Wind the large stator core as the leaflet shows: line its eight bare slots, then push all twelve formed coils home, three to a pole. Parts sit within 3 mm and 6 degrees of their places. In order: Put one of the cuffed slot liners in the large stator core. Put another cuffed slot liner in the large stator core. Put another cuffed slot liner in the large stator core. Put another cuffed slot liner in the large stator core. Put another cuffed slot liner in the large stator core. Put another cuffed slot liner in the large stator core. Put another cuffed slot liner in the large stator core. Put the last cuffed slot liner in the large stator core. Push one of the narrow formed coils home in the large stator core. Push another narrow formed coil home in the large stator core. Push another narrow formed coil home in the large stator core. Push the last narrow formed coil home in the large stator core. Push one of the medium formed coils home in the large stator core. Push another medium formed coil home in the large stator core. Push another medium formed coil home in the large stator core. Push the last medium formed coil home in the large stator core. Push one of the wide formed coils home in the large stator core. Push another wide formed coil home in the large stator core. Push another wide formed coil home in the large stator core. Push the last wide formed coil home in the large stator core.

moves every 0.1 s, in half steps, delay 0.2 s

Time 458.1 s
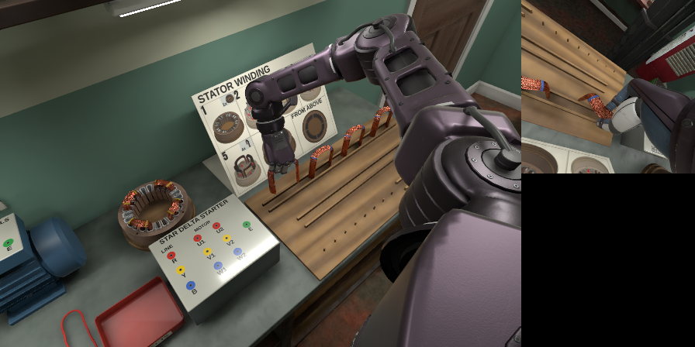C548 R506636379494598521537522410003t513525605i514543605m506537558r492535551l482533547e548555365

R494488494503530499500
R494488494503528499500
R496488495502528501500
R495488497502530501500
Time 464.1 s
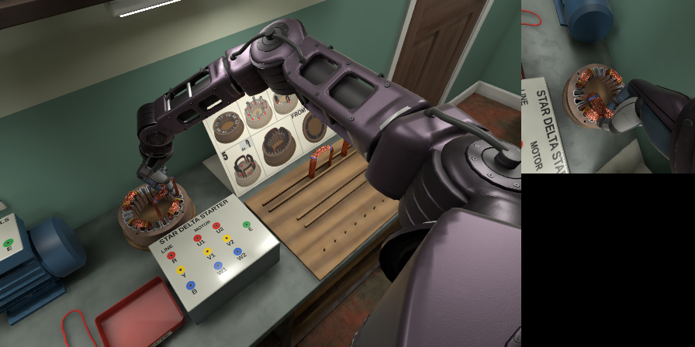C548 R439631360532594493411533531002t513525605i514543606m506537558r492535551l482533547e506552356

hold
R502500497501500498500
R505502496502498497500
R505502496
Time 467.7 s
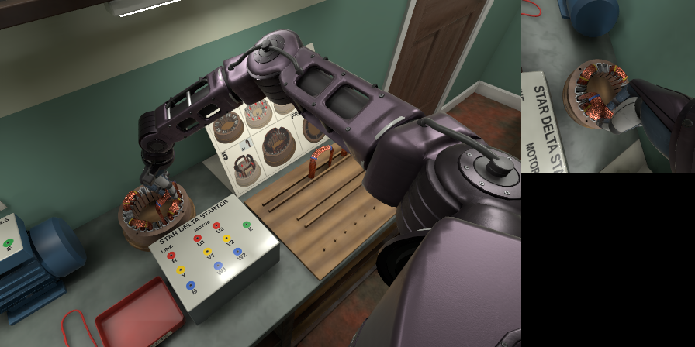C548 R440636360535594495411535530002t513525605i514543606m506537558r492535551l482533547e505556355

hold
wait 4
R501498498
hold
hold
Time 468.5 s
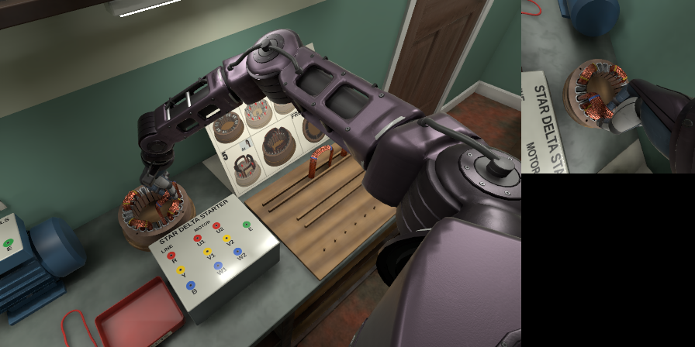C548 R440635360535594495411535530002t513525605i514543606m506537558r492535551l482533547e505555355

R500498496
R500502496
R502506497
R501508498
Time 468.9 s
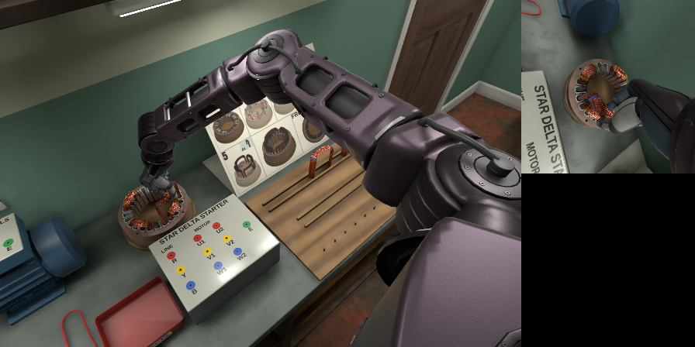C548 R440636360535594495411535530002t513525605i514543606m506537558r492535551l482533547e505556355

R501508498502500501500
R502508497
R502510497
R500510496
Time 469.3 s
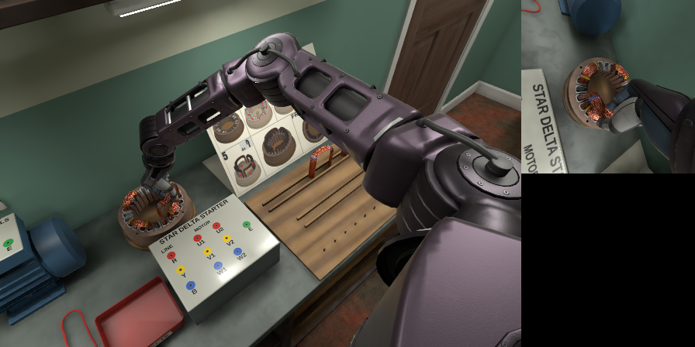C548 R440638360535594496411534530002t513525605i514543606m506537558r492535551l482533547e504557355

hold
hold
hold
R501498498
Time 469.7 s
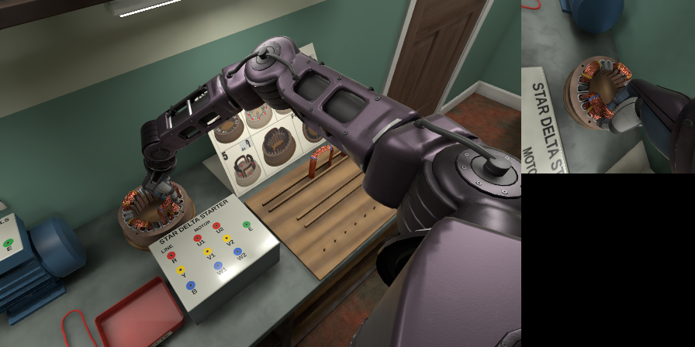C548 R440640360535594496411534530002t513525605i514543606m506537558r492535551l482533547e504558355

hold
hold
hold
hold
Rt501504499i500499499
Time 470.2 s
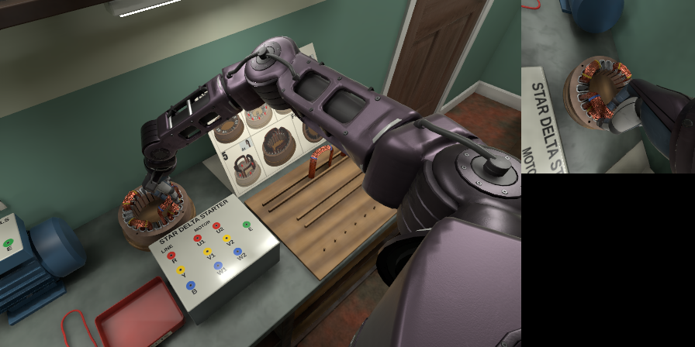C548 R440640360534594496411534530002t513525605i514543606m506537558r492535551l482533547e504558355

Rt500501500i500499500
Rt500498500i500502500
Rt500496500i499504501
Rt500492500i498513500m500500501r500500501l500500501
Rt500484499i499524498m500500502r500500502
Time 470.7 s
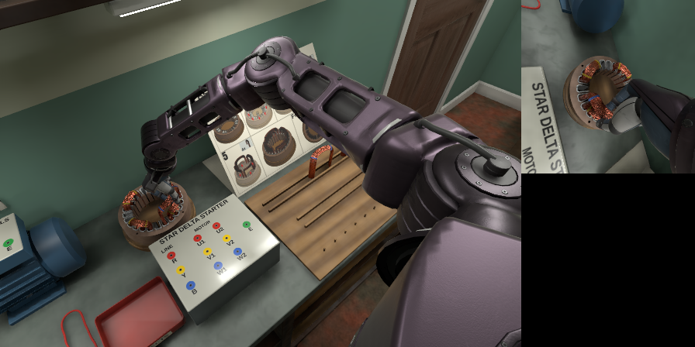C548 R440640360534594496411534530004t513523605i514544606m506537558r492535551l482533547e504558355

Ri499524496m500500503r500499503
Rt500496499i500515497l500500501
Rt500505500i500501500m500500502r500500502l500500501
Ri500495502l500500501
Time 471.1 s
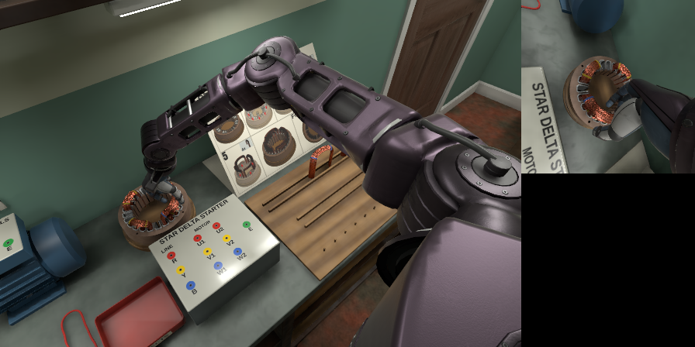C548 R440640360534594496411534530030t513509604i512567604m506536560r492534554l482533548e504558355

Rr500500501l500500501
Ri500497501l501500501
hold
hold
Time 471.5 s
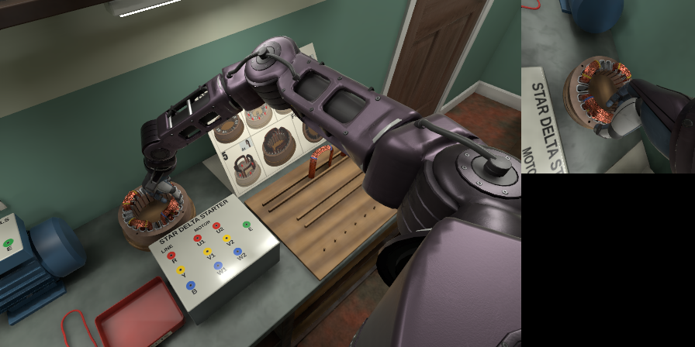C548 R440640360534594496411534530023t513515604i512565605m506536562r492534555l482533549e504558355

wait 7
R502494497500498512500
R504490498501498522500t500504500i500496500
R507488497501500526500i500495500
R505490496499500525500
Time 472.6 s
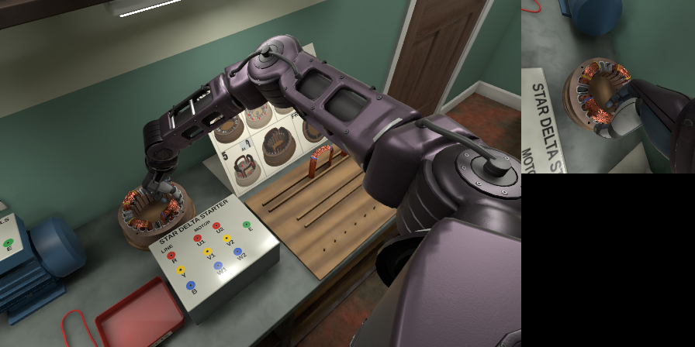C548 R440639360529595496409529530022t513515604i512563605m506536562r492534555l483533550e505558356

R503494495499500518500t500504500i500495500
R502498497499500509500t500504500i500495500
Rt500504500i500495500
Rt500504500i501495500
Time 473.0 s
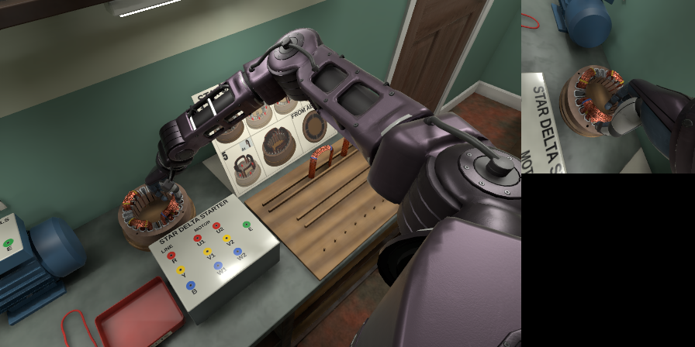C548 R440638360516599496406516530016t513519604i513558605m506536562r492534555l483533550e513557359

Rt500504500i501495500
Rt500504500i501495500
Rt500504500i500495500
R499500497t500504500i500496500
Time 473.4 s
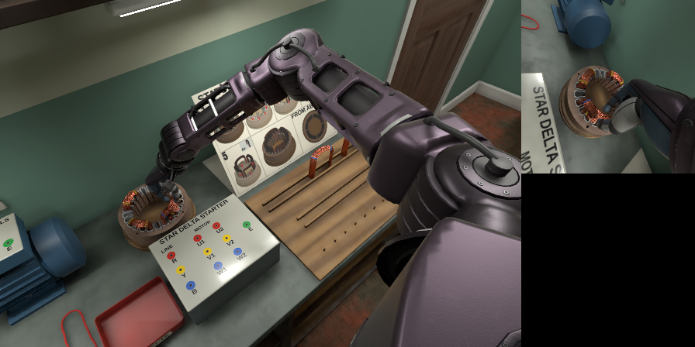C548 R440638360514599496406515530007t513525604i513551606m506536562r492534555l483533550e513557359

R499504497t500504500
R499508497t500501500i500498500
R501508498t500506498i501493498r500500499
R501508498t500502500i500500499r500500501
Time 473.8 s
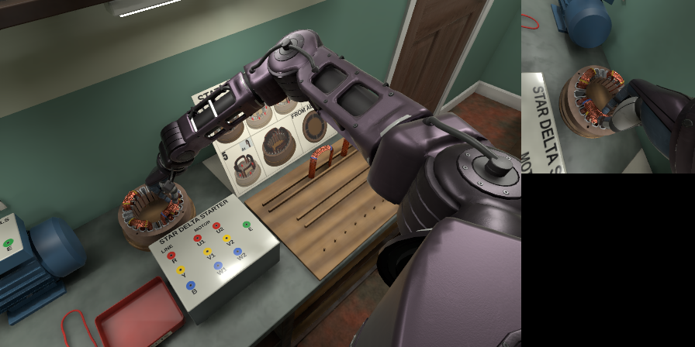C548 R440639360514599496406515530000t513529605i514547606m506536562r492534555l483533550e513558359

R502508497i500502500
R505510496t500498500i500501500
R502514497t500504499i501494499r500500499
R498500499500500500500t500505498i501492498m500500498r500500497l500500498
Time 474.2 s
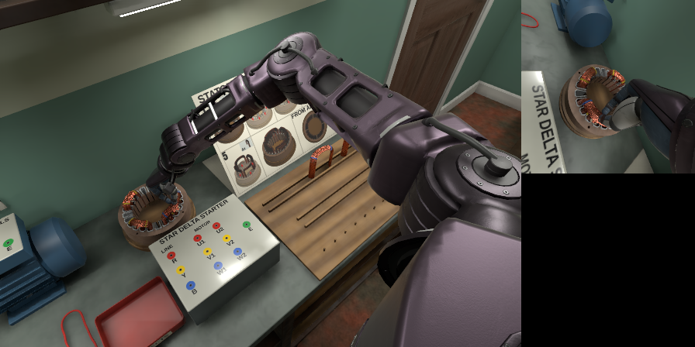C548 R440640360514599496406515530000t513532604i514546605m506537562r492534556l483533550e513558359

R501498498t501506498m500500497
Rl500500498
R504502498m500500498r500500498l500500498
Rt501505499i501496498m500500498
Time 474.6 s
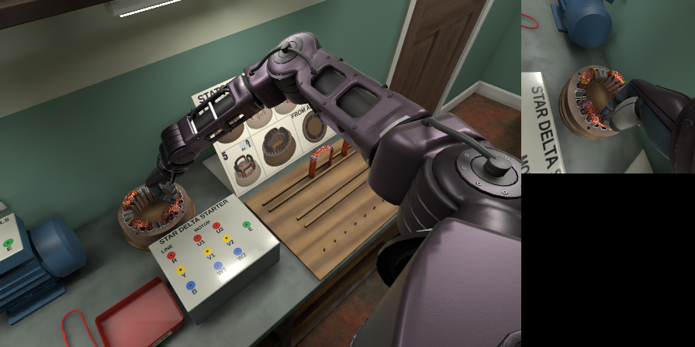C548 R439640360514599496406515530000t513533603i514542604m506537560r492534553l482533548e513559359

Rt501506499i501495498m500500498r500500498
R504498498t501507498i501494497m500500498r500501498l500501499
R504480498m500500497r500500498l500501498
R505458499t501506498i501495498
R527448505499504506500t500503499i500498499m500500501r500499500l500499500
R555454514496508511500t500496500i499505500m500501503r500500502l500499503
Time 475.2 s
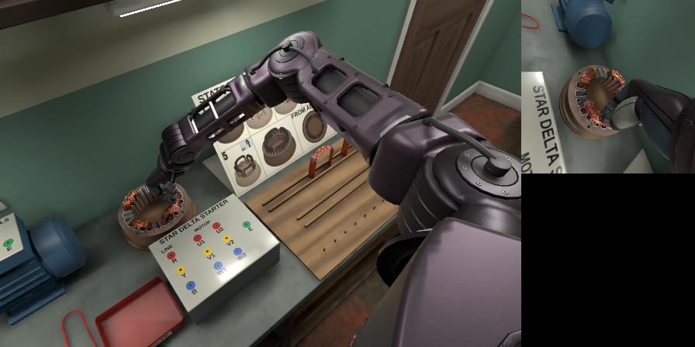C548 R440638360514599496406515530000t513534603i514543604m506537556r492534551l482534545e513558359

R575468527492514516500t500488501i499514501m500500504r500501504
R587478534490516520500t500492501i499509501
R592486534490516517500t500486501i499514501r500500503l500500501
R592488530492516514500m500500502l500500501
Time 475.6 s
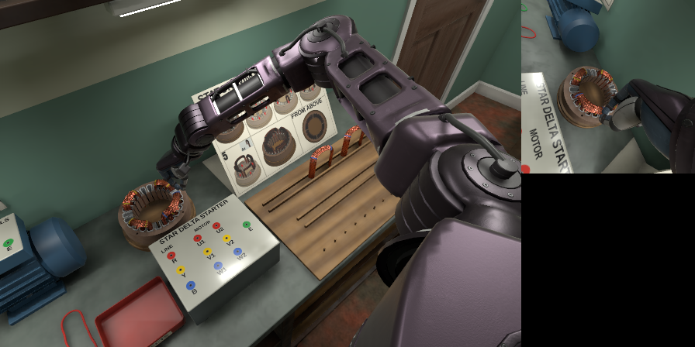C548 R449629363506600493407508535000t513531604i514547604m506537558r492534552l482533547e529554364

R589492530492518509500l500500502
R588496532492518505500r500500501
R589500535493516503500m499500502
R589502535493516503500
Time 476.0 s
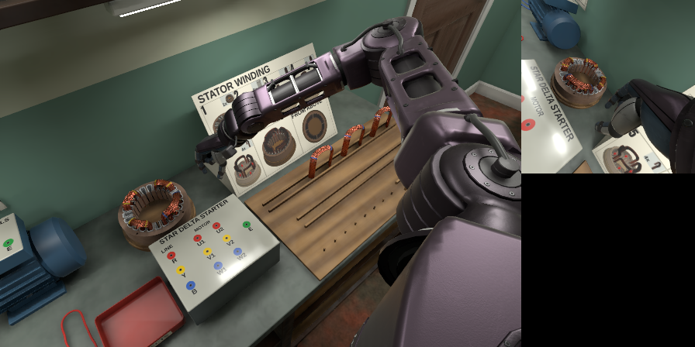C548 R469627370494599486411501546018t513518605i513561605m506537560r492534555l482533549e553556364

R589500535493516503500
R591498536493516503500
R591498536493518503500e578514460
R591500539495518504500
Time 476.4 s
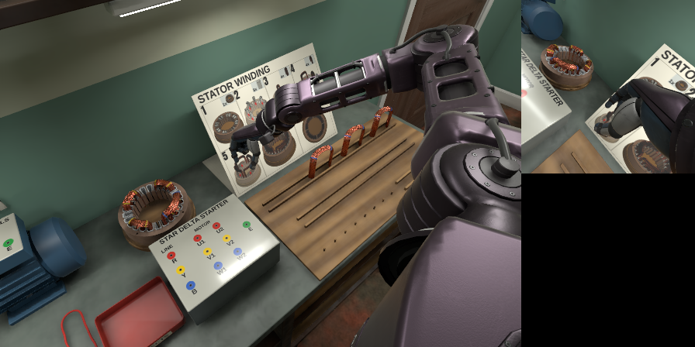C548 R488627378489598482417501556020t513517605i513562605m505537562r492534555l482533550e572558359

R587508538495516504500
R585514542495516504500
R582516542496514502500e537512469
R582518542496514502500
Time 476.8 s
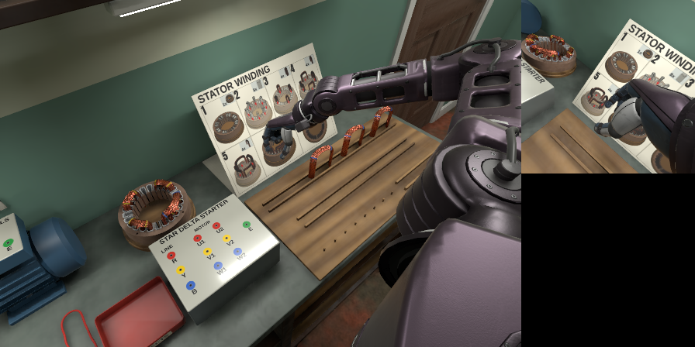C548 R507627386483597480425501566020t513517605i513562605m505537562r492534556l482533550e587561351

R583518541496514502500
R583518541498516503500
R575516538498514503500
R561520530499512502500
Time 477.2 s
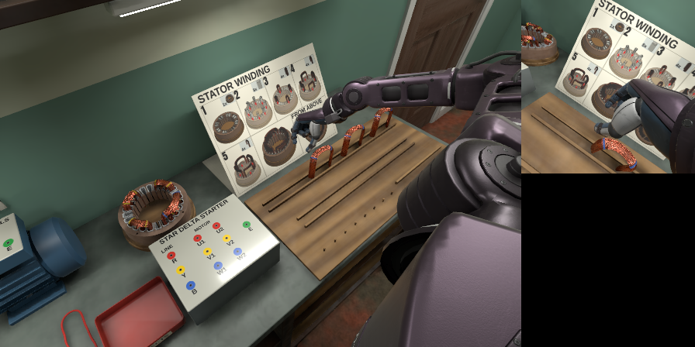C548 R525631395479595479433501574020t513517605i513562605m505537562r492534556l482533550e594563345

R536528517
R513532506500502500500
R498520499
R497506498
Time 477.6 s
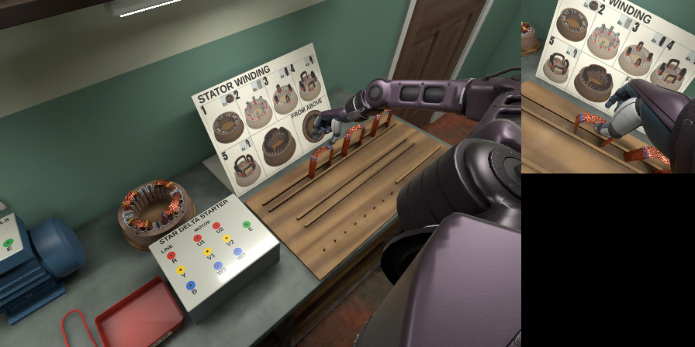C548 R538636402475595480439501579020t513517605i513562605m505537562r492534556l482533550e596568341

R497500498
hold
hold
hold
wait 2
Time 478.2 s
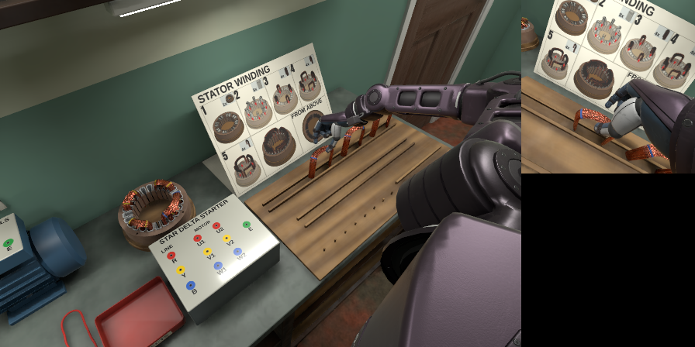C548 R538639402475595480439501579020t513517605i513562605m505537562r492534556l482533550e596570342

R496498500
hold
hold
hold
R499500497
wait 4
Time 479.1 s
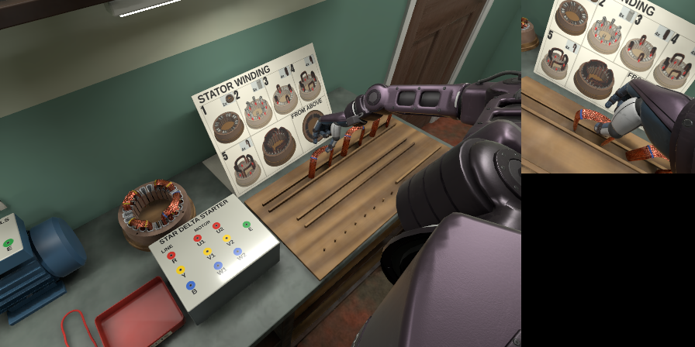C548 R538639402475595480439501579020t513517605i513562605m505537562r492534556l482533550e595570342

hold
R495504497
R495510497
R495516497
R495520497
R497520498
R498520499
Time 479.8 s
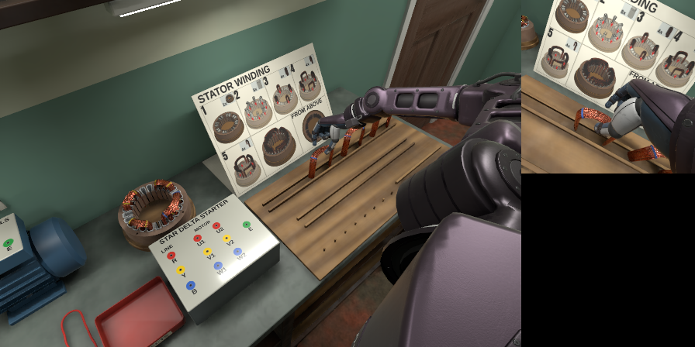C548 R537641402475595479439501579020t513517605i513562605m505537562r492534556l482533550e595570342

R499516497
R499510497
R499506497
hold
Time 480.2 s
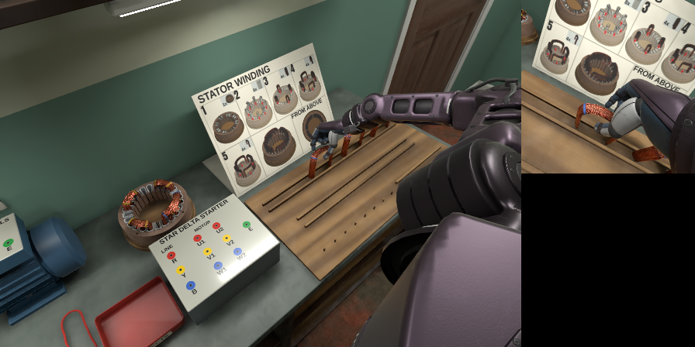C548 R537645402475595479439501579020t513517605i513562605m505537562r492534556l482533550e593573343

hold
R498498499t500506500i500495500
hold
Ri500495500
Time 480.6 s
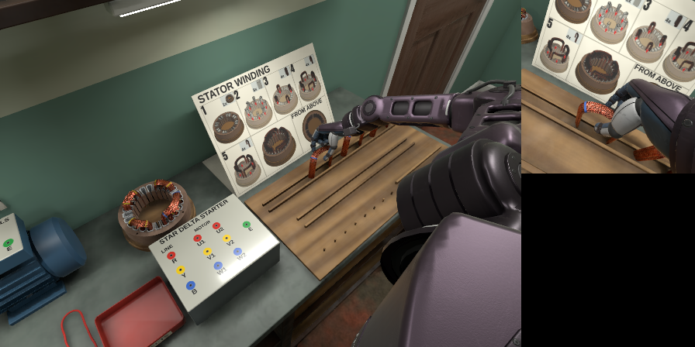C548 R537646402475595480439501579020t513517605i513562605m505537562r492534556l482533550e593574343

Rt500505500i500494500
Rt500504500i500495500
Rt500504500i500494500
Rt500504500i501494500
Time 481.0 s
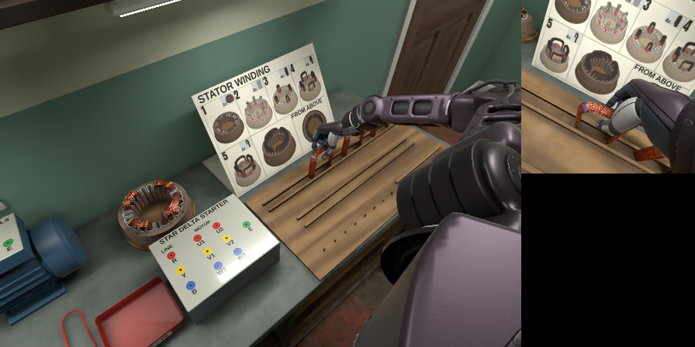C548 R537646402475595480439501579010t513524605i513555606m505537562r492534556l482533550e593573343

Rt500504500i501494500
Rt500505500i501494500
Rt499505500i500494500
Rt500502499i500497499
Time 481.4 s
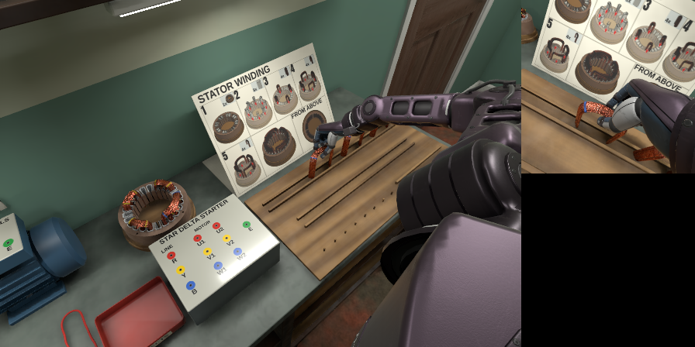C548 R537646402475595480439501579002t513528605i514548606m505537562r492534556l482533550e593573343

Rt501505498i501494497m501500498r500500498l500500499
Rm501500497l500500498
Rt501507498i501495498r500500497
Ri500496500m500500497l501500498
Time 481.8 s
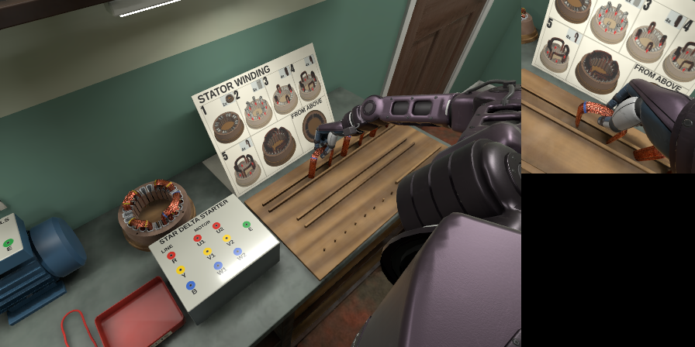C548 R537646402475595480439501579000t513529604i514546605m505537561r492534555l482533549e593573343

hold
Rt501505499r500501498
hold
Ri501493498l500501499
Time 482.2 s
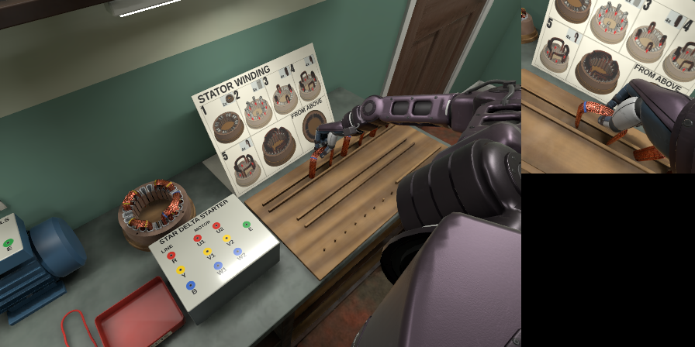C548 R537646402475595480439501579000t513530604i513547606m505537558r492534552l483533547e593574343

hold
hold
hold
R497480498
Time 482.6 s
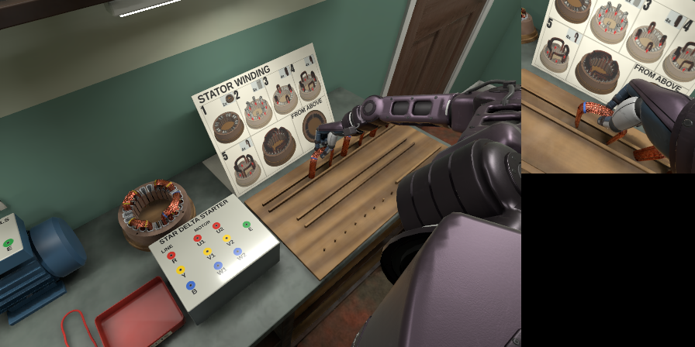C548 R537646402475595480439501579001t513528605i513546606m505537558r492535551l482534546e593574343

R497462498
R494444494
R487436490498500499500
R474436477498502499500
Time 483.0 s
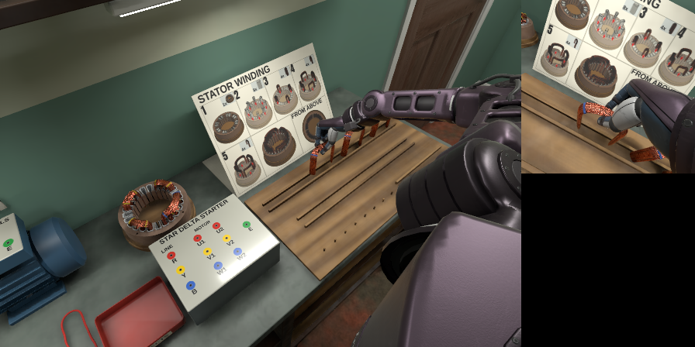C548 R537641402475595480439501579001t513528605i513546606m505537558r492535551l482534546e594571343

R461440467
R456444464
R453448465500502500500
R448456466499504502500e498484503
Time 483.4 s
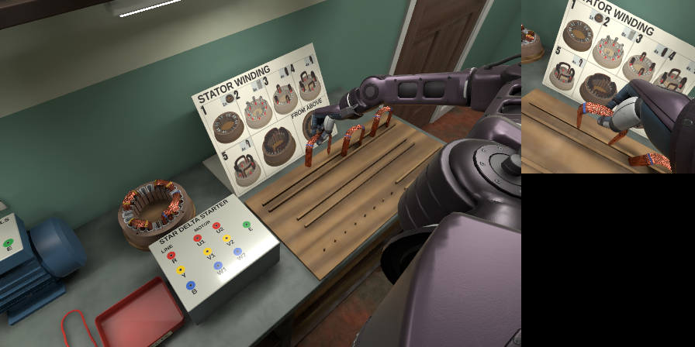C548 R531628397475595480440501580001t513528605i513546606m505537558r492535551l482534546e597562342

R442466465499506502500
R434476467500510500500
R428486468498512499500
R427492470497514501500
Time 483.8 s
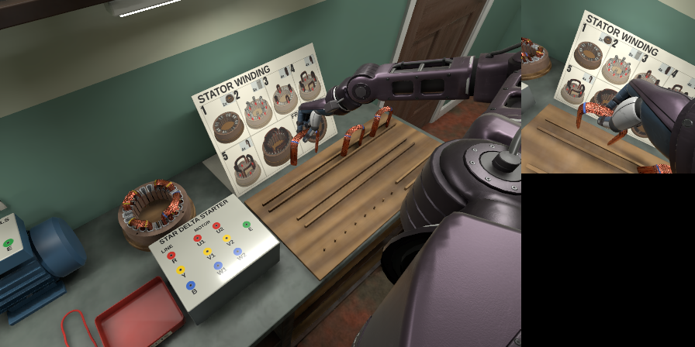C548 R520620390474595481443501582001t513528605i513546606m505537558r492535551l482534546e597558342

R427492470499514502500
R429490471502514501500
R428490473500514500500
R426494476500516500500
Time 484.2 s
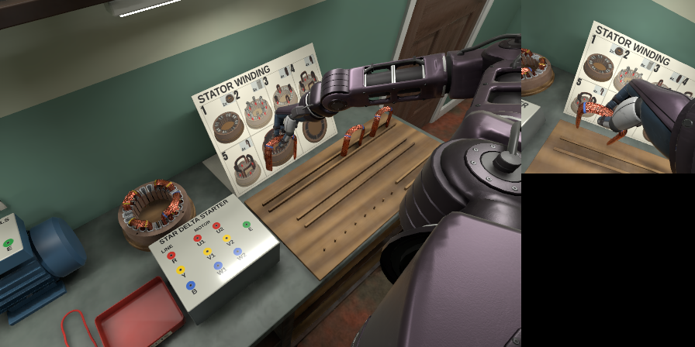C548 R505618384472594483451502587001t513528605i513546606m505537558r492535551l482534546e590558348

R426498479500518500500
R423498484498522499500
R423500489497526501500
R425502490497526501500
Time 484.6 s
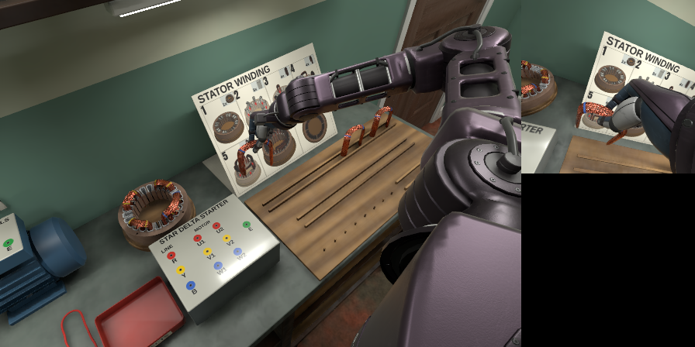C548 R490617380471595486462502592001t513528605i513546606m505537558r492535551l482534546e578557356

R425502490498526499500
R426500488498526499500
R424498487500526500500
R423500489500526500500
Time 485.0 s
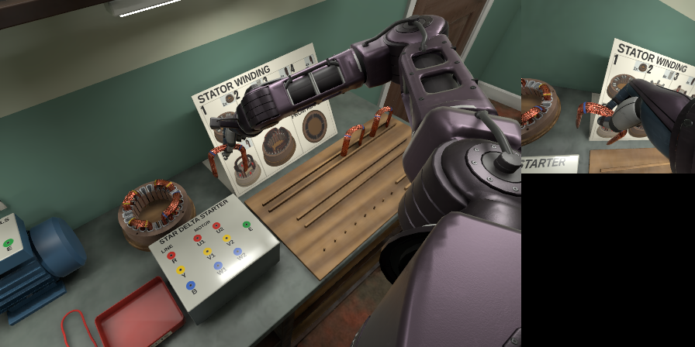C548 R474618378469594490480504598001t513528605i513546606m505537558r492535551l482534546e558555363

R424500491498526499500
R424500491498526499500
R424500491500526500500
R426502495502524501500
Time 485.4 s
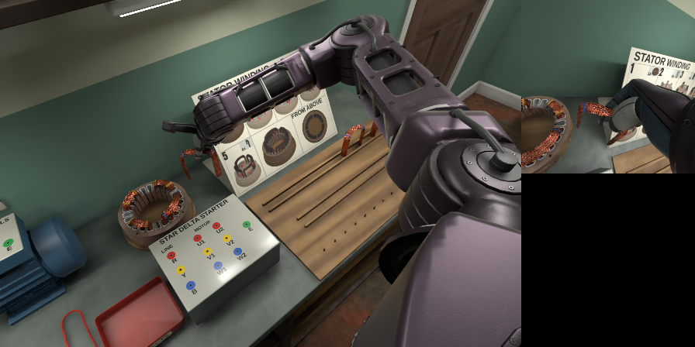C548 R457618376468594495499505600001t513528605i513546606m505537558r492535551l482534546e537555365

R426504502503520499500
R427508505504520498500
R429510506505520499500
R442516503504514500500
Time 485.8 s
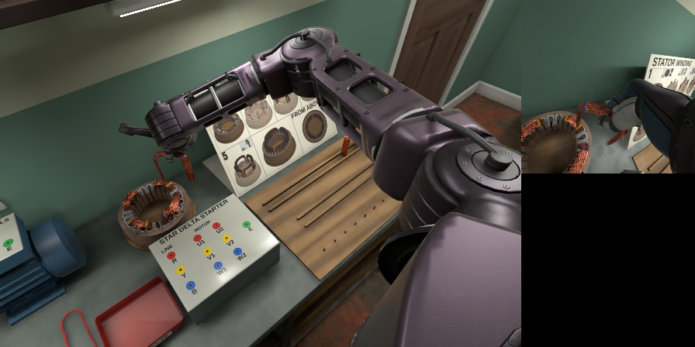C548 R441620376468595501516504599001t513528605i513546606m505537558r492535551l482534546e517557361

R462522501504510500500
R483528501
R496526500
R501514498
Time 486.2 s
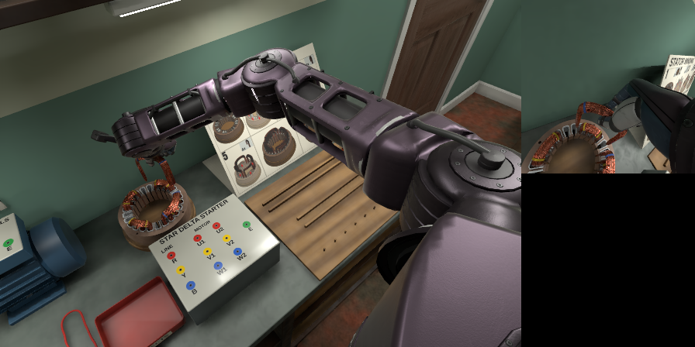C548 R430624377469595507526502597000t513528605i513546606m505537558r492535551l482534546e502561353

R501502498
hold
hold
hold
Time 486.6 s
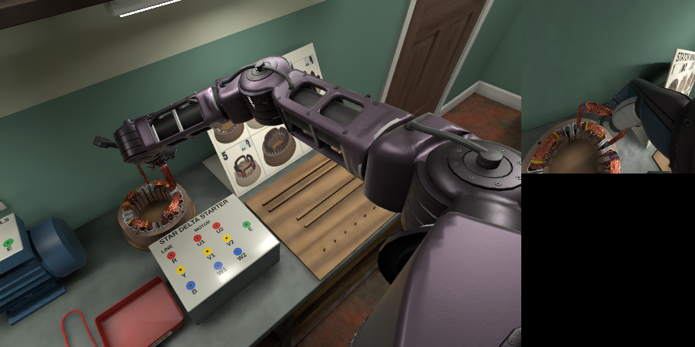C548 R430627378469595507526501597000t513528605i513546606m505537558r492535551l482534546e501564352

hold
R504498498
R505496496
hold
